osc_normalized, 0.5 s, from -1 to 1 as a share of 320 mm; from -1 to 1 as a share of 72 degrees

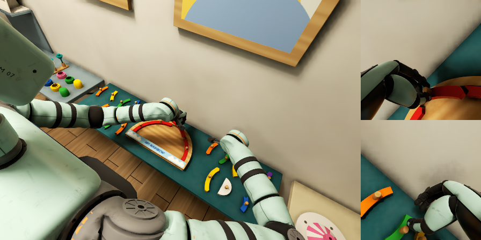R 545 -314 63, 0 0 -100, 100 -9 0, 26, tips 13 20 104, 20 59 106, 5 59 105. L 533 -66 68, 0 0 -100, -100 1 0, 2, tips 12 -31 104, 21 -49 106, 5 -42 104. Base. Camera 70 -300 707, 58 29 -76, 53 -85 8

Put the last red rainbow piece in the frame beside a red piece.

[0.000, 0.000, 0.000, 0.000, 0.000, 0.000, 0.35, 0.000, 0.000, 0.000, 0.000, 0.000, 0.000, 0.000, 0.000, 0.000, 0.001, 0.005, -0.070, -0.116, 0.002, 0.122, 1.00, 0.002, 0.008, 0.003, 0.000, -0.004, 0.001, -0.001, -0.007, 0.005, 0.000, 0.000, 0.000]
